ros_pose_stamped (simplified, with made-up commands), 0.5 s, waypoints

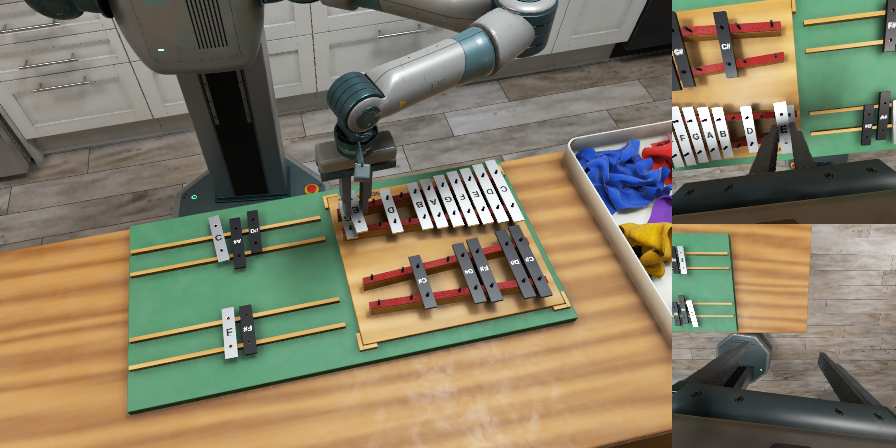R 480 -363 1141, 0 0 -100, 0 -100 0, 128. L 480 307 902, 0 -1 -100, 18 -98 1, 21. Base. Camera 1095 259 1727, -57 1 -82, 6 100 -3
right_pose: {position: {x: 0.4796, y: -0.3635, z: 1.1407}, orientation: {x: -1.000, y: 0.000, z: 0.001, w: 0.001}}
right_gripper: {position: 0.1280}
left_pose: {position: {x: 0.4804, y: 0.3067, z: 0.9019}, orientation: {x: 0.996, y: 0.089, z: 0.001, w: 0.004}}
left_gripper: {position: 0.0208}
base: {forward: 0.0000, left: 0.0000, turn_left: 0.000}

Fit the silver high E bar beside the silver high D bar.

right_pose: {position: {x: 0.4800, y: -0.3634, z: 1.1407}, orientation: {x: -1.000, y: 0.000, z: 0.001, w: 0.001}}
left_pose: {position: {x: 0.4685, y: 0.3500, z: 0.8900}, orientation: {x: 0.998, y: 0.070, z: 0.004, w: 0.001}}
left_gripper: {position: 0.0000}
